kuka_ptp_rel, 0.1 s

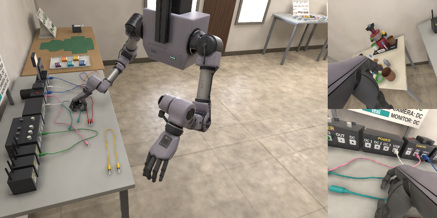R joints -34 35 100 -5 -37 93, 316 -483 2, 25 24 -94, 58 -81 -6, 13, tips 15 27 108, 23 66 110, 5 43 74, -11 40 66, -27 38 60. L joints 19 13 118 13 -99 6, 522 321 262, 0 0 -100, -100 0 0, 96, tips 15 12 123, 26 -106 124, 5 -106 125, -16 -106 122, -40 -102 103. Torso joints 587. Base. Camera 976 642 897, -68 -46 -57, -60 80 6

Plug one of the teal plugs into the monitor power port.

R: PTP_REL {A1 -0.05, A2 0.56, A3 1.00, A4 0.84, A5 -1.35, A6 -0.36}
R: GRIP(13.0)
